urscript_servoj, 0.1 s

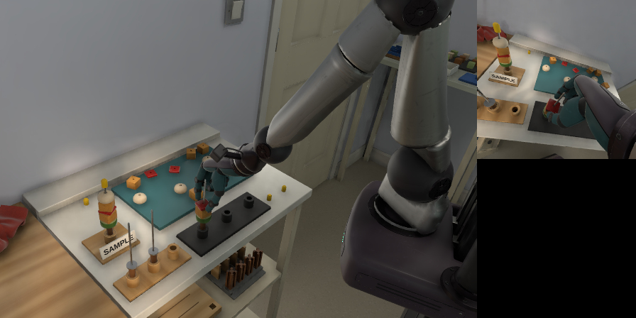R joints -45 25 -32 132 30 -11 26, 472 89 116, 16 27 -95, 85 -52 0, 19, tips 15 23 125, 15 71 125, 7 43 71, -10 40 64, -21 40 58. Torso joints 680. Camera 158 738 710, 29 -78 -55, -91 -40 9
servoj([-0.7888, 0.4300, -0.5584, 2.3017, 0.5280, -0.1921, 0.4518])
rq_move(203)
set_thumb([0.015, 0.023, 0.125])
set_index([0.015, 0.071, 0.125])
set_middle([0.007, 0.043, 0.071])
set_ring([-0.010, 0.040, 0.064])
set_little([-0.021, 0.040, 0.058])
set_torso([0.680])

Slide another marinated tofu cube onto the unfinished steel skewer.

servoj([-0.7892, 0.4313, -0.5573, 2.3017, 0.5285, -0.1925, 0.4527])
rq_move(192)
set_thumb([0.015, 0.020, 0.125])
set_index([0.015, 0.073, 0.125])
set_middle([0.007, 0.043, 0.073])
set_ring([-0.010, 0.040, 0.066])
set_little([-0.021, 0.040, 0.059])
